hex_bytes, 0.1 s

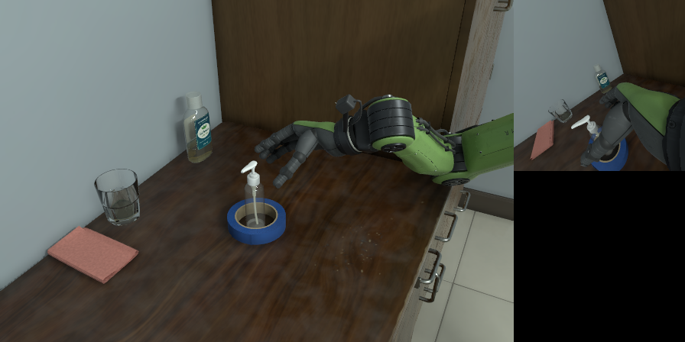R 7 457 723, -79 57 -22, -24 3 97, 96, tips 15 -10 123, 22 105 124, 4 105 125, -13 103 122. Camera 596, -2 55 84, 100 4 0

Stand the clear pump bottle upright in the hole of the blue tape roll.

8447D67487ED80E85A000800800800800800800800800800800800800
